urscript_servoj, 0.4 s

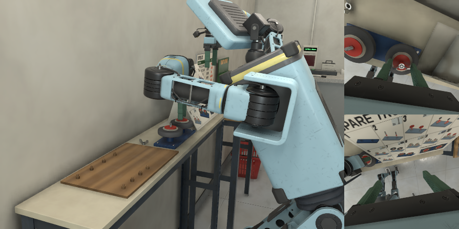R joints 17 129 44 113 -44 96 -135, 365 -300 285, 0 0 -100, 0 -100 0, 110. L joints 125 -2 -86 89 -84 94 -83, 424 -95 79, 0 0 -100, 11 -99 0, 48. Torso joints 381. Base. Camera -41 1190 421, 36 -90 -24, -93 -38 2
servoj([0.2972, 2.2429, 0.7628, 1.9727, -0.7759, 1.6825, -2.3572]) # right
rq_move(0) # right
servoj([2.1809, -0.0319, -1.4935, 1.5448, -1.4681, 1.6458, -1.4471]) # left
rq_move(143) # left
set_torso([0.381])
set_base([0.000, 0.000, 0.0000])

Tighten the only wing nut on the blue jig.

servoj([0.2985, 2.2433, 0.7635, 1.9712, -0.7750, 1.6840, -2.3575]) # right
servoj([2.2234, -0.0331, -1.5339, 1.5387, -1.4254, 1.6073, -0.5991]) # left
